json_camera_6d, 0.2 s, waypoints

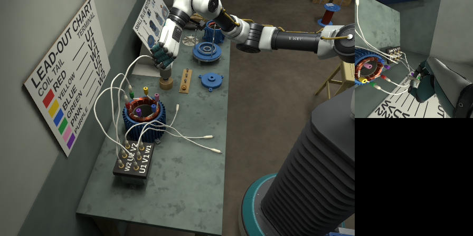R -81 -180 869, -76 47 45, 22 84 -49, 0, tips 19 35 106, 19 56 108, 7 45 63, -10 43 56, -22 42 51. Base. Camera 911, 0 -64 -77
{"arm": {"position": [-0.081, -0.180, 0.869], "rotation": [0.611, 0.271, 0.744, 0.223, 0.842, -0.490], "gripper": 0.000, "thumb": [0.019, 0.035, 0.106], "index": [0.019, 0.056, 0.108], "middle": [0.007, 0.045, 0.063], "ring": [-0.010, 0.043, 0.056], "little": [-0.022, 0.042, 0.051]}, "base": [0.000, 0.000, 0.000]}

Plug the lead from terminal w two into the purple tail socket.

{"arm": {"position": [-0.106, -0.175, 0.858], "rotation": [0.535, 0.369, 0.760, 0.192, 0.823, -0.535], "gripper": 0.000, "thumb": [0.020, 0.048, 0.100], "index": [0.021, 0.043, 0.100], "middle": [0.007, 0.045, 0.064], "ring": [-0.010, 0.043, 0.057], "little": [-0.021, 0.042, 0.051]}, "base": [0.000, 0.000, 0.000]}
